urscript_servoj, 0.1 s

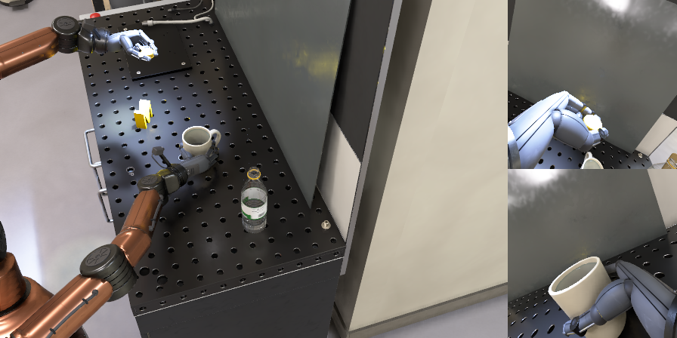R joints -27 96 43 46 13 -34 11, 600 400 57, 31 93 -20, 95 -31 0, 74, tips 12 -11 102, 17 77 107, 3 73 106, -10 75 103. L joints 85 25 61 73 38 45 -4, 519 481 334, 55 -79 -29, -82 -57 0, 9, tips 13 -22 103, 14 -46 104, 5 -39 52, -8 -37 46. Torso joints 20. Camera 398 -735 1260, 20 63 -75, 95 -31 0
servoj([-0.4645, 1.6712, 0.7573, 0.7969, 0.2321, -0.5935, 0.1918]) # right
rq_move(21) # right
set_thumb([0.012, -0.011, 0.102]) # right
set_index([0.017, 0.077, 0.107]) # right
set_middle([0.003, 0.073, 0.106]) # right
set_ring([-0.010, 0.075, 0.103]) # right
servoj([1.4876, 0.4282, 1.0640, 1.2729, 0.6553, 0.7880, -0.0748]) # left
rq_move(228) # left
set_thumb([0.013, -0.022, 0.103]) # left
set_index([0.014, -0.046, 0.104]) # left
set_middle([0.005, -0.039, 0.052]) # left
set_ring([-0.008, -0.037, 0.046]) # left
set_torso([0.020])

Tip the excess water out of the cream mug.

servoj([-0.4422, 1.6359, 0.7588, 0.8650, 0.2308, -0.6223, 0.1954]) # right
rq_move(68) # right
set_thumb([0.011, 0.006, 0.105]) # right
set_index([0.017, 0.063, 0.108]) # right
set_middle([0.003, 0.057, 0.104]) # right
set_ring([-0.010, 0.070, 0.103]) # right
servoj([1.4916, 0.4257, 1.0666, 1.2765, 0.6583, 0.7875, -0.0771]) # left
rq_move(254) # left
set_thumb([0.014, -0.050, 0.091]) # left
set_index([0.018, -0.028, 0.095]) # left
set_middle([0.005, -0.038, 0.052]) # left
